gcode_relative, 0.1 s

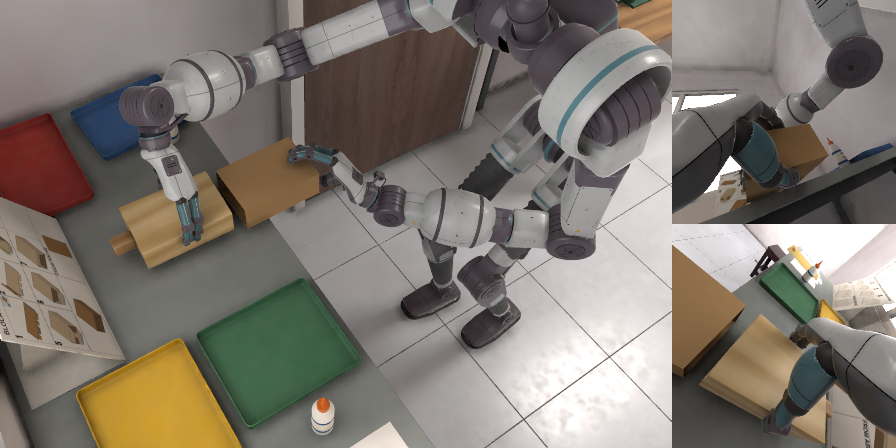R 812 -214 864, 18 -8 -98, -5 99 -9, 119, tips 21 -16 149, 30 137 147, 6 136 153. L 499 -232 826, 79 -59 -15, -12 8 -99, 67, tips 22 -14 153, 30 -102 154, 6 -103 155. Base. Camera 965 704 2030, -31 -50 -81, -87 49 3

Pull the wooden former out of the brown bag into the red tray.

T1 G91 G1 X0.0 Y0.0 Z0.0 A0.0 B0.0 C0.0 S116.8
T2 G91 G1 X0.0 Y0.0 Z0.0 A0.0 B0.0 C0.0 S52.3
T2 M100 (thumb) 0.9 0.0 0.0
M100 (base) 16.7 0.9 0.0
